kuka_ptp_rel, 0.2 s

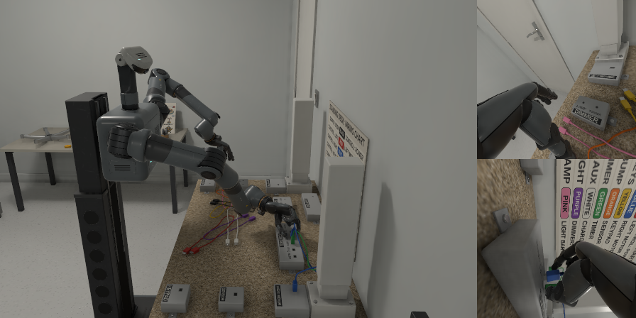R joints 79 15 -123 69 31 -93 91, 658 -124 62, 22 -81 -54, 94 2 35, 19, tips 17 22 124, 26 71 125, 6 44 75, -13 40 67. L joints 58 122 -84 138 -132 58 -69, 370 412 148, 10 -6 -99, -56 -83 -1, 96, tips 17 13 122, 29 -106 123, 6 -107 125, -18 -107 121. Torso joints 647. Base. Camera 497 -1399 808, -3 94 -34, 100 3 0

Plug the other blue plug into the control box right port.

R: PTP_REL {A1 -0.97, A2 -1.77, A3 1.74, A4 -3.85, A5 2.01, A6 -1.36, A7 0.39}
